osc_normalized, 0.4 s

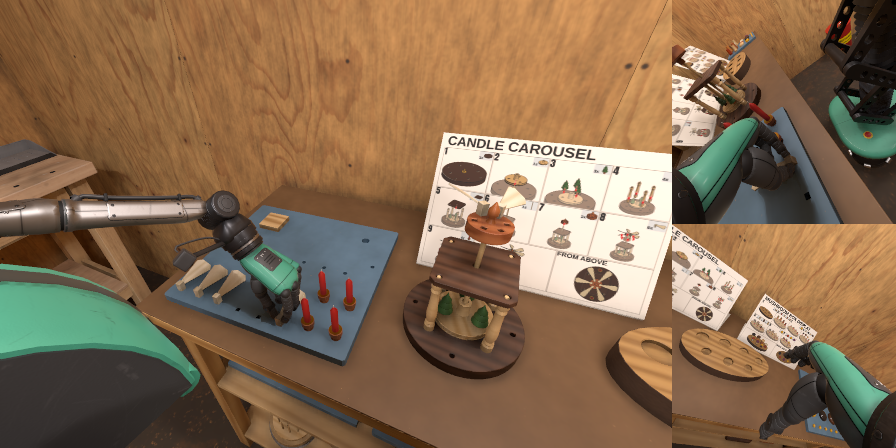R 382 -415 332, 25 0 -97, 97 0 25, 96, tips 15 -12 123, 21 106 124, 4 106 125, -13 107 122, -28 104 102. L 329 374 41, -6 -2 -100, -22 98 -1, 0, tips 15 -35 124, 16 -57 126, 6 -44 67, -9 -40 59, -21 -39 54. Base. Head 36 32. Camera 108 53 509, 64 50 -58, 59 -80 -5

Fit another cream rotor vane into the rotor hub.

[0.000, 0.000, 0.000, 0.000, 0.000, 0.000, -1.00, 0.000, 0.000, 0.000, 0.000, 0.000, 0.000, 0.000, 0.000, 0.000, 0.000, 0.000, 0.000, 0.000, 0.000, 0.000, 0.034, -0.037, 0.294, 0.008, -0.012, 0.130, 0.99, 0.000, 0.001, -0.001, -0.002, -0.009, 0.002, 0.000, -0.001, -0.016, -0.003, -0.003, -0.008, -0.001, -0.003, -0.007, 0.000, 0.000, 0.000, 0.000, 0.000]
